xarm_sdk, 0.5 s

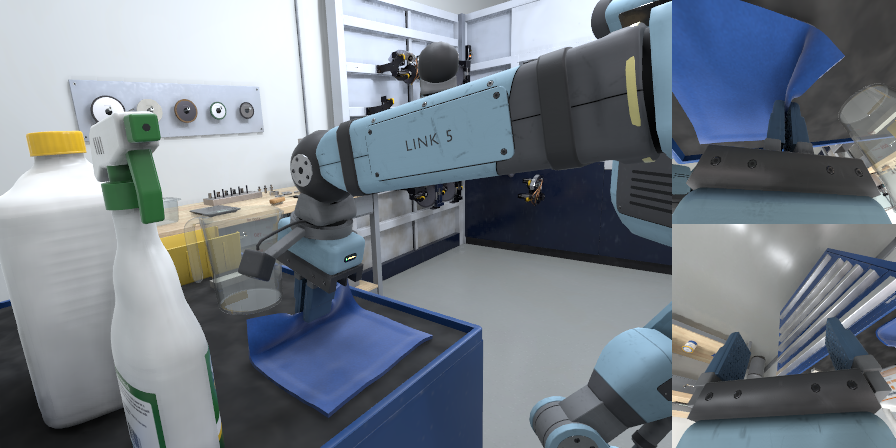R 499 -110 192, 0 0 -100, 0 100 0, 94. L 733 225 48, 18 -17 -97, 70 -67 25, 5. Camera 678 667 244, 4 -98 -21, -100 -3 -8
right.set_servo_cartesian([499.4, -109.8, 191.8, 179.9, 0.0, 180.0])
right.set_gripper_position(850)
left.set_servo_cartesian([732.7, 225.3, 48.1, 165.7, -0.3, 46.5])
left.set_gripper_position(41)

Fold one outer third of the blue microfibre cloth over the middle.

right.set_servo_cartesian([499.2, -109.6, 191.6, 180.0, 0.0, 180.0])
left.set_servo_cartesian([713.3, 243.6, 27.0, 158.1, 0.1, 46.5])
left.set_gripper_position(48)
